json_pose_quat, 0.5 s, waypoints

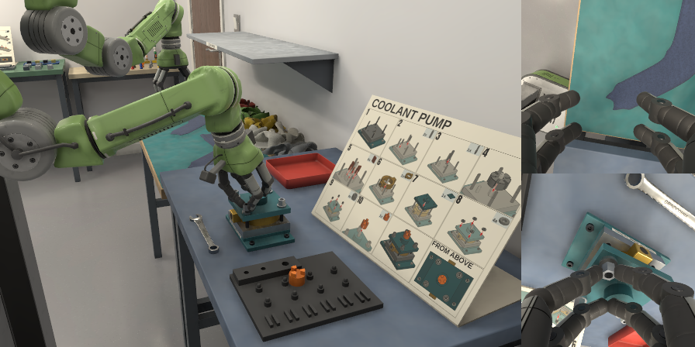R 461 -91 96, 26 26 -93, -70 71 0, 8, tips 18 -11 147, 18 13 146, -18 5 144, -18 -7 144. L 295 561 172, 0 0 -100, 92 39 0, 55, tips 19 35 146, 18 -36 146, -18 -35 147, -18 35 146. Base. Camera 369 -899 481, 13 92 -38, 99 -14 -1
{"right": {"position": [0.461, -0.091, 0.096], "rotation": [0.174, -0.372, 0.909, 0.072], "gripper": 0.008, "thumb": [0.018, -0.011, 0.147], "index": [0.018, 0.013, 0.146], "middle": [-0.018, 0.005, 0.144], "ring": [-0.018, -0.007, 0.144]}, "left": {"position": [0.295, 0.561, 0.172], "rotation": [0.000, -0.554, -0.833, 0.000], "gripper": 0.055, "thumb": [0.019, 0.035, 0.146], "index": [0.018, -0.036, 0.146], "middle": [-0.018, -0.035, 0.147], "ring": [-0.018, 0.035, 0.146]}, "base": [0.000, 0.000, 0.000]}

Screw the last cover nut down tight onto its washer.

{"right": {"position": [0.465, -0.106, 0.096], "rotation": [0.187, 0.176, 0.966, -0.033], "gripper": 0.000, "thumb": [0.019, -0.006, 0.145], "index": [0.018, 0.006, 0.143], "middle": [-0.018, 0.004, 0.143], "ring": [-0.018, -0.006, 0.144]}, "left": {"position": [0.296, 0.561, 0.171]}}
